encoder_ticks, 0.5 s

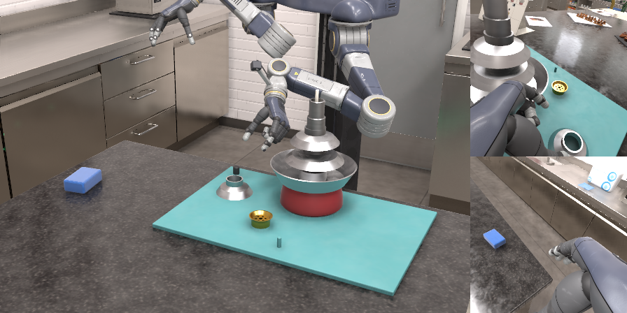R joints -58 91 48 114 -75 -99 -5, 473 -153 335, 24 34 -91, 82 -57 0, 96, tips 15 -12 123, 21 106 124, 4 106 125, -13 107 122, -28 104 102. L joints 57 60 -90 120 5 -109 143, 500 279 145, 70 -6 -71, -9 -100 0, 48, tips 15 -4 124, 15 -90 126, 6 -44 74, -10 -40 66, -21 -39 60. Torso joints 629. Base. Camera 1536 1494 776, -57 -72 -39, -78 62 0
1390,3078,2590,3341,1200,924,1990,96,15,-12,123,21,106,124,4,106,125,-13,107,122,-28,104,102,2691,2726,1025,3418,2107,813,3673,48,15,-4,124,15,-90,126,6,-44,74,-10,-40,66,-21,-39,60,629,0,0,2048

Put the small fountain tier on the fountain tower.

1389,3076,2592,3343,1201,925,1990,96,15,-12,123,21,106,124,4,106,125,-13,107,122,-28,104,102,2642,2666,962,3283,2028,870,3758,48,15,-3,124,15,-89,126,6,-44,74,-10,-40,66,-21,-39,60,630,0,0,2048
